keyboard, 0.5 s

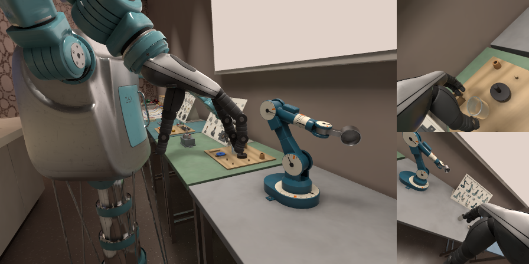R -6 101 341, 0 100 0, 100 0 -2, 96, tips 15 -12 123, 21 106 124, 4 106 125. L 165 328 1173, 0 100 0, -95 0 -33, 66, tips 15 -6 125, 21 -87 126, 4 -87 125. Base. Camera 1264, -2 23 97, 100 7 0

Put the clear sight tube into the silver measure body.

L> d2 f11 s2 x1 thumb 0 -2 0
